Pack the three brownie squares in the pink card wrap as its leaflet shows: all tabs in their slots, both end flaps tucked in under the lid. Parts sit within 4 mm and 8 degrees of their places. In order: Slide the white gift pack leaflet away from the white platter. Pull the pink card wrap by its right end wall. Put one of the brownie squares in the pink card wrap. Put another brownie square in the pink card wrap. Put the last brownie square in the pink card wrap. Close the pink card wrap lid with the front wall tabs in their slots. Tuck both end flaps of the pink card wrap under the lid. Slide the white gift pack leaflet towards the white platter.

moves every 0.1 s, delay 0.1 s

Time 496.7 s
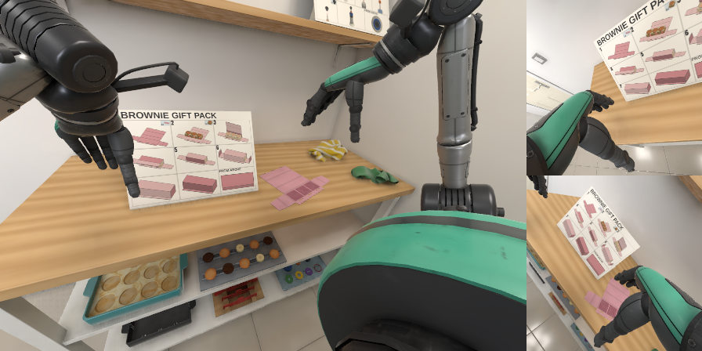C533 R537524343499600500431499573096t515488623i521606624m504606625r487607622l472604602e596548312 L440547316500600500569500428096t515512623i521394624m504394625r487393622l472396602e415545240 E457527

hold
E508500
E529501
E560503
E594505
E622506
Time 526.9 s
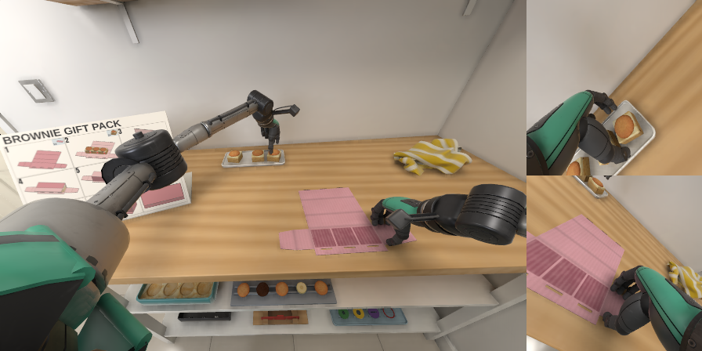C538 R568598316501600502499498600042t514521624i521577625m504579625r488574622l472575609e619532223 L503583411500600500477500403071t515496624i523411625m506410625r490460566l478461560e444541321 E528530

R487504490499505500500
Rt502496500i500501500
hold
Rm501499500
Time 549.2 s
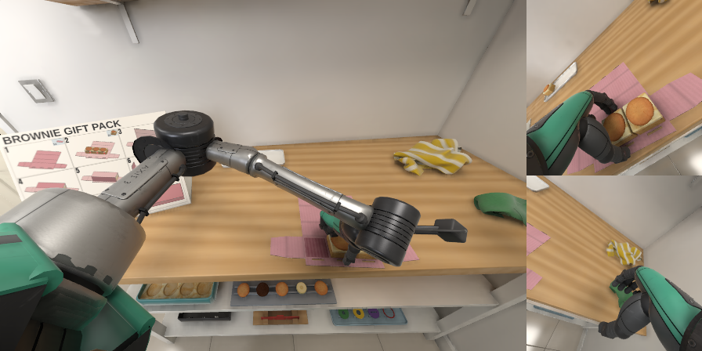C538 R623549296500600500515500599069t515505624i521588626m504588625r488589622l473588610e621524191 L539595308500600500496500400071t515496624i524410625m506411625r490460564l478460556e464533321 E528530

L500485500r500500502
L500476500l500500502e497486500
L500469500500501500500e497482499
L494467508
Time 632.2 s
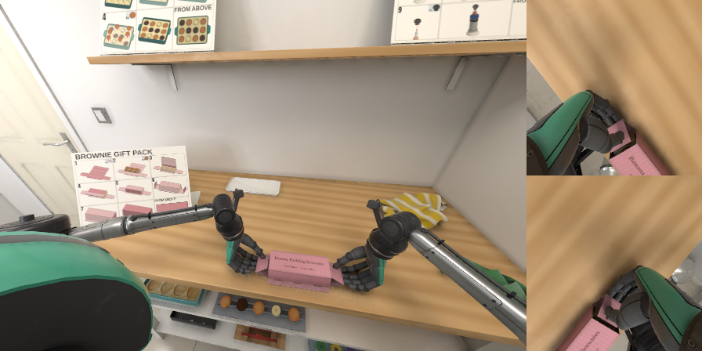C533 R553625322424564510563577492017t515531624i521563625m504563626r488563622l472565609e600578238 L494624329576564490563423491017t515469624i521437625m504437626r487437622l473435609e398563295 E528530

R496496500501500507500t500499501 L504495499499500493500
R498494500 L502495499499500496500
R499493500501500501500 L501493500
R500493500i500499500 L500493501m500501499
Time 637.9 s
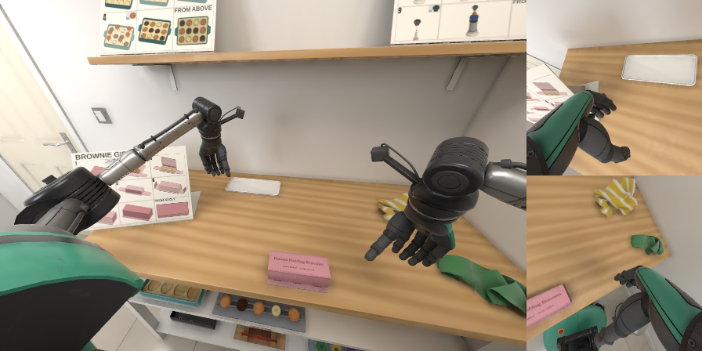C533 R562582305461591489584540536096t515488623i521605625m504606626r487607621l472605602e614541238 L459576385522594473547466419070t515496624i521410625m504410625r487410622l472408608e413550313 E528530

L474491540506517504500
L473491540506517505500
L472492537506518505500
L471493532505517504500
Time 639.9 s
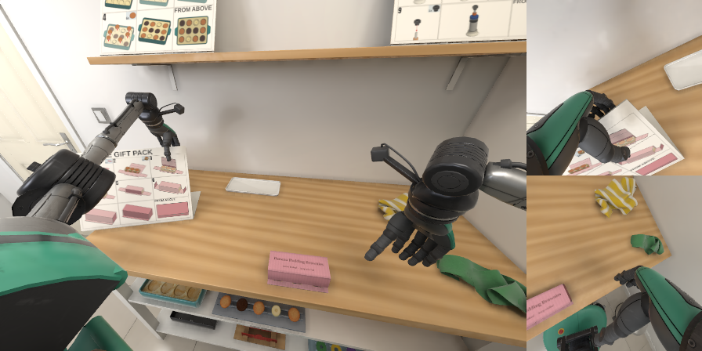C533 R562582306461591488584540536096t515488623i521605625m504606626r487607621l472605602e614541238 L406572407503598479513479403070t515496624i521410625m504410625r487410622l472408608e412542313 E528530

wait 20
Lt500497500i500503500m500503500r500503500l500503501
Lt500495500i500505500m500505500r500505500l500505501
Lt500495500i500505500l500505501
Lt500495500i500505500m500505500r500505500l500502500
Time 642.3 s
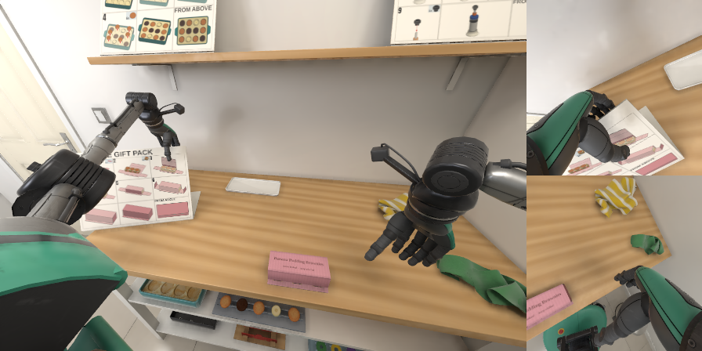C533 R562582306461591488584540536096t515488623i521605625m504606626r487607621l472605602e615541238 L406572407503598479513479403062t515492624i521415625m504414625r487414622l473415610e412542313 E528530

Lt500496500i500505500m500505500r500505500l499499499
Lt500496500i500505500m500505500r500505500l499497498
Lt500496500i500505500m500505500r500505500l499497498
Lt500496500i500505500m500505500r500505500l499496498
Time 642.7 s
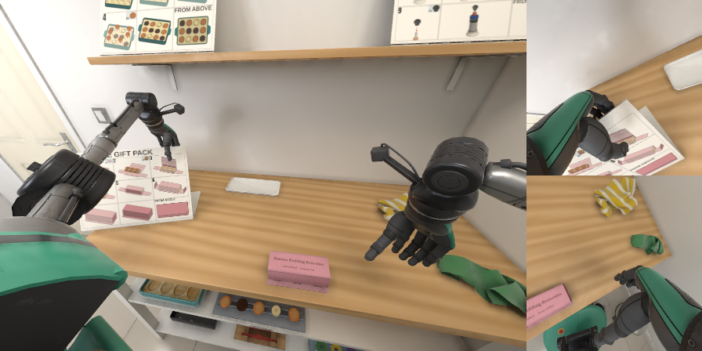C533 R562582306461591488584540536096t515488623i521605625m504606626r487607621l472605602e615541238 L406572407503598479513479403052t515487624i521420625m504420625r487420622l474418611e412542313 E528530

Lt500496500i500505500m500505500r500505500l499492498
Lt500496500i500505500m500505500r500505500
Lt500496500i500505500m500505500r500505500
Lt500496500i500505500m500505500r500505500
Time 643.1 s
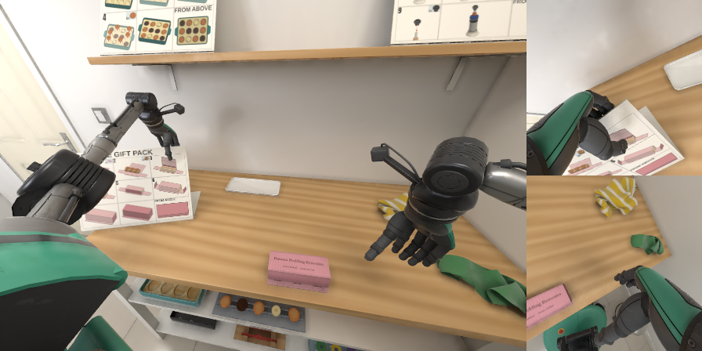C533 R562582306461591488584540536096t515488623i521605625m504606626r487607621l472605602e615541238 L406572407503598479513479403041t515483624i521426625m504426625r487426622l473410609e412542313 E528530

Lt500496500i500505500m500505500r500505500
Lt500496500i500505500m500505500r500505500
Lt500496500i500505500m500505500r500505500
Lt500496500i500505500m500505500r500505500
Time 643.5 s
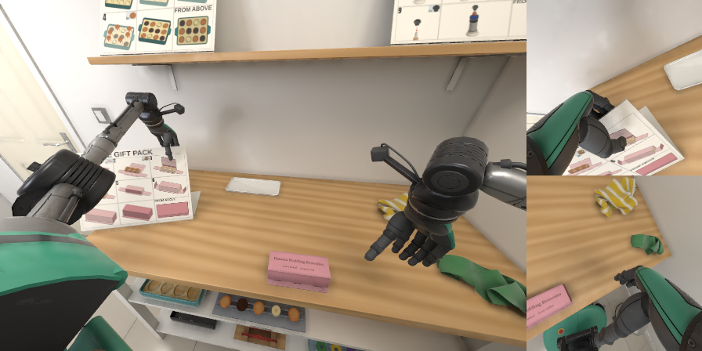C533 R562582306461591488584540536096t515488623i521605625m504606626r487607621l472605602e615541238 L406572407503598479513479403031t515478624i521433625m504432625r488432622l472410609e412542313 E528530

Lt500496500i500505500m500505500r500505500
Lt500496500i500505500m500505500r500505500
Lt500496500i500505500m500505500r500505500
Lt500496500i500505500m500505500r500505500
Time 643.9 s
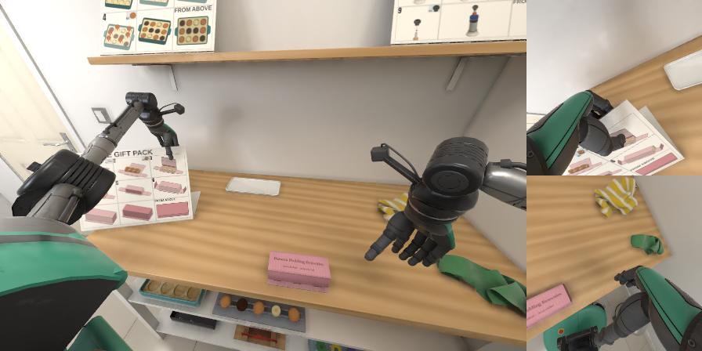C533 R562582306461591488584540536096t515488623i521605625m504606626r487607621l472605602e615541238 L406572407503598479513479403020t515474625i521439625m504438625r488438622l472410609e412542313 E528530

Lt500495500i500505500m500505500r500505500
Lt500495500i500505500m499505500r500506500
Lt500496500i500505500m499505500r500506500
Lt500495500i500506500m500505500r500506500
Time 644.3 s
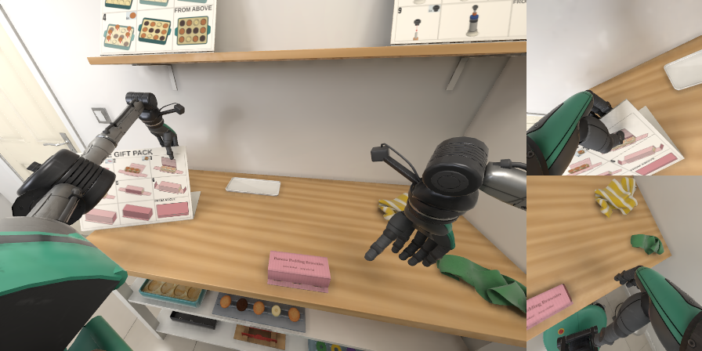C533 R562582306461591488584540536096t515488623i521605625m504606626r487607621l472605602e615541238 L406572407503598479513479403010t515469625i521444626m504444625r488443622l472410609e412542313 E528530

Lt500495500i500505500m500505500r500505500
Lt500495500
L500499499t500495500r500501499
Lt500493498i500506498m500502499r500502499
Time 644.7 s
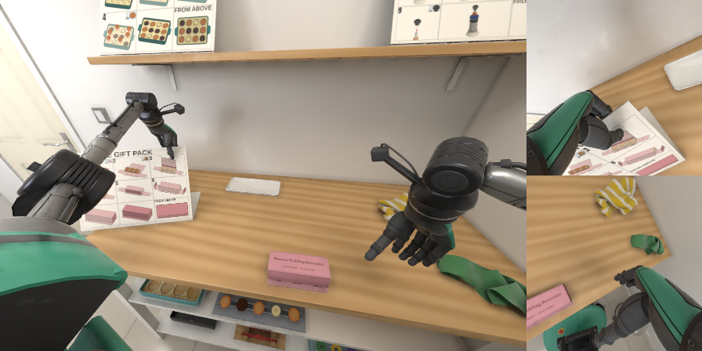C533 R562582306461591488584540536096t515488623i521605625m504606626r487607621l472605602e614541238 L406572407503598479513479403001t515465625i521448626m504448626r488448622l472410609e412542313 E528530

Lt502478490i499514494m501506496r500504498l500501500
Lt504466482i498521490m501510494r501505498
Lt505462479i497521489m501511494r501506497l501502501
Li496521489l501503501
Lt505464480
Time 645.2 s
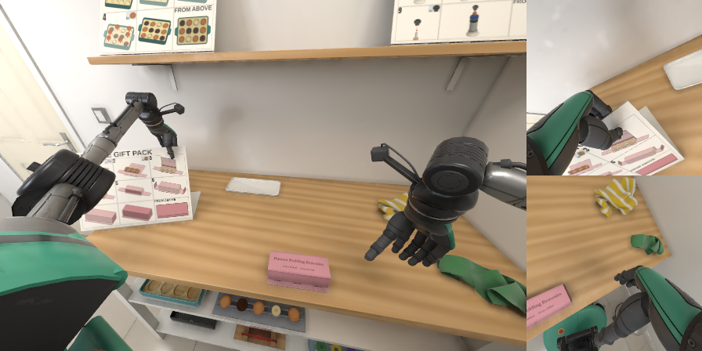C533 R562582306461591488584540536096t515488623i521605625m504606626r487607621l472605602e615541238 L406572407503598479512479403000t515462624i521450625m503450625r487449622l472412609e412542313 E528530

Ll500501500
L500499500
hold
Ll500501500
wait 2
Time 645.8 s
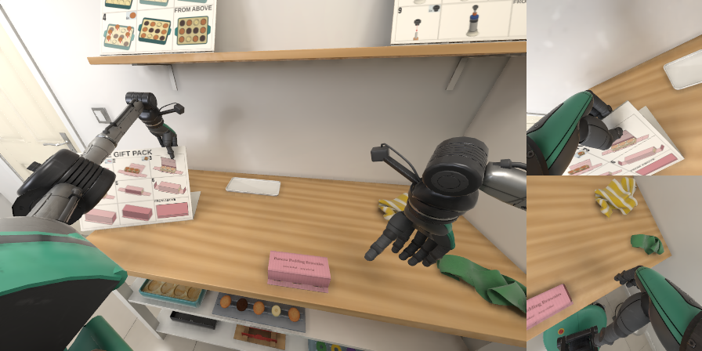C533 R562582306461591488584540536096t515488623i521605625m504606626r487607621l472605602e615541238 L406572407503598479512479403000t515462624i522450625m503450625r487449622l472414610e412542313 E528530

L502495498
L505491496
L507490496500501500500
L510492495500502500500
L516493492500502500500
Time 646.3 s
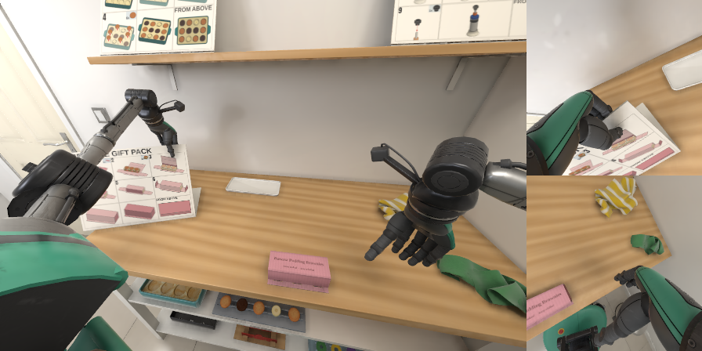C533 R562582306461591488584540536096t515488623i521605625m504606626r487607621l472605602e615541238 L408570406503598479511479403000t515462624i522450625m503450625r488450621l472414610e411542312 E528530

L521496488500503500500
L526498484500504500500
L529499482500504500500i497522488r501504498
L531498483500505500500
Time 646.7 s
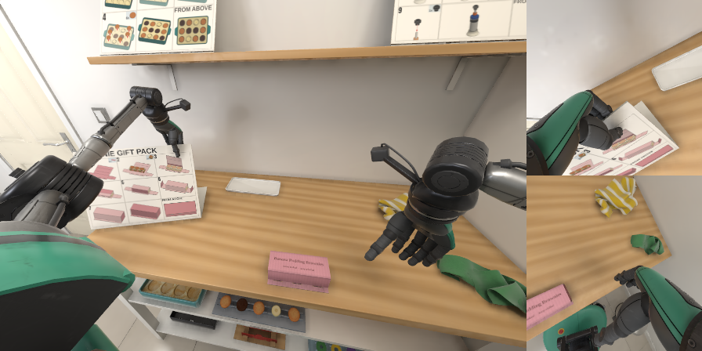C533 R562582305461591488584540536096t515488623i521605625m504606626r487607621l472605602e615541238 L418569400501598479507479402000t515462624i522450625m503450625r488450621l472414610e406544308 E528530

L532498484500505500500
L533499486499504499500e496499496
L534499488499504499500
L535498490500504500500
